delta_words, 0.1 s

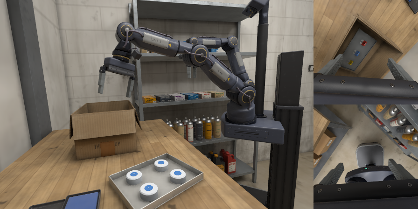R 247 -7 1136, 0 100 0, 51 0 86, 110. L -161 44 617, -22 97 -10, -69 -22 -69, 110. Camera 264, -1 16 99, 100 4 0

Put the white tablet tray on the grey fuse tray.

R tipaway 0 L right 2 near 1 close 40
